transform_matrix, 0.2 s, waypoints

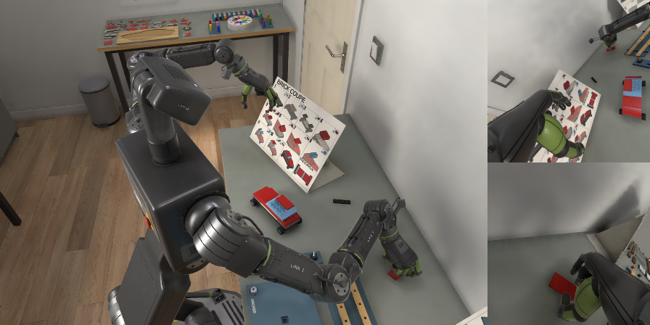R 558 -348 17, 0 -3 -100, 15 -99 3, 23, tips 16 21 107, 16 74 108, 6 43 75, -10 40 66, -21 39 59. L 444 269 327, 0 0 -100, -77 64 0, 75, tips 15 -2 124, 24 -92 125, 6 -92 125, -10 -40 66, -21 -40 59. Base. Camera -133 -657 1061, 35 65 -68, 85 -52 -5
right matrix: 0.988 0.153 0.000 0.558 0.153 -0.988 -0.026 -0.348 -0.004 0.026 -1.000 0.017; gripper: 0.023; thumb: 0.016 0.021 0.107; index: 0.016 0.074 0.108; middle: 0.006 0.043 0.075; ring: -0.010 0.040 0.066; little: -0.021 0.039 0.059
left matrix: -0.642 -0.767 -0.004 0.444 -0.767 0.642 -0.001 0.269 0.003 0.003 -1.000 0.327; gripper: 0.075; thumb: 0.015 -0.002 0.124; index: 0.024 -0.092 0.125; middle: 0.006 -0.092 0.125; ring: -0.010 -0.040 0.066; little: -0.021 -0.040 0.059
base: 0.000 0.000 0.000

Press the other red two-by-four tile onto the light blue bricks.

right matrix: 0.988 0.154 0.003 0.558 0.154 -0.988 -0.027 -0.348 -0.001 0.027 -1.000 0.002; ring: -0.010 0.040 0.065; little: -0.021 0.039 0.060
left matrix: -0.642 -0.767 -0.004 0.444 -0.767 0.642 0.000 0.269 0.003 0.003 -1.000 0.327
